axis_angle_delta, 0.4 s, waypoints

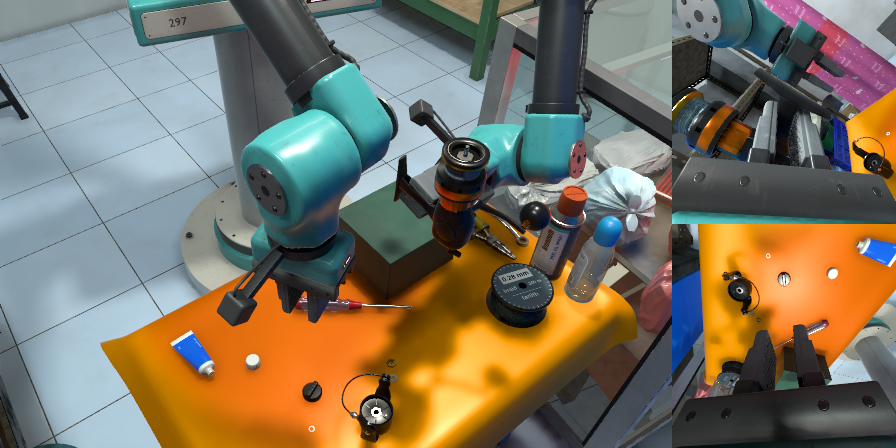R 786 -132 219, 0 0 -100, -70 -71 0, 21. L 729 34 274, 41 -89 21, -21 -32 -92, 16. Camera 1167 -238 731, -66 25 -71, 35 94 0

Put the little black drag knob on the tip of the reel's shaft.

right position: -0.2 -0.3 -12.9; rotation: -0.83 -0.26 -0.49 0.3
left position: -0.2 0.1 0.1; rotation: 0.23 -0.95 -0.22 0.2; gripper: 0.0
